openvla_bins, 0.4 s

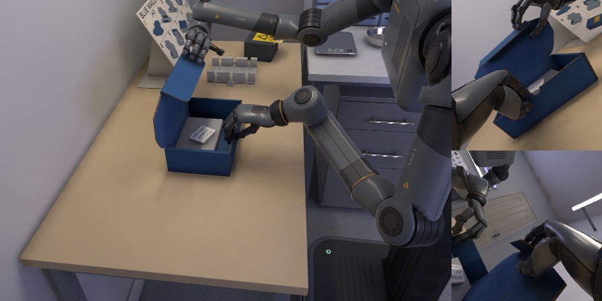R -90 -235 1082, -29 87 -40, 33 -30 -89, 40, tips 17 22 123, 26 78 125, 6 79 124, -16 80 121. L 27 -41 1057, -41 64 65, 89 45 11, 0, tips 16 -43 121, 24 -56 125, 6 -55 125, -13 -55 121. Base. Camera 699, -3 -78 -63

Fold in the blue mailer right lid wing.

133 75 142 125 138 123 125 127 118 129 128 133 128 128 129 129 128 128 128 128 128 128 128 128 128 0 128 128 128 128 128 128 128 128 128 128 128 128 128 128 128
